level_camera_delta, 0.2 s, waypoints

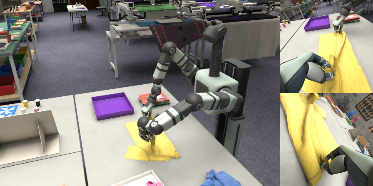R 32 876 1401, 4 100 3, -79 5 -61, 0, tips 13 34 103, 14 46 104, 6 38 54, -9 36 48. L 45 805 1088, 55 82 18, 65 -29 -70, 12, tips 13 -27 104, 18 -51 105, 3 -52 105, -11 -51 102. Base. Camera 893, -1 44 90, 100 3 0

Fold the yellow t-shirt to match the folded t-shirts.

Rt500506498i501494498m500500500r500501500 L500500500500500500497t500498500i500501500m500501499r500503500 B500500500
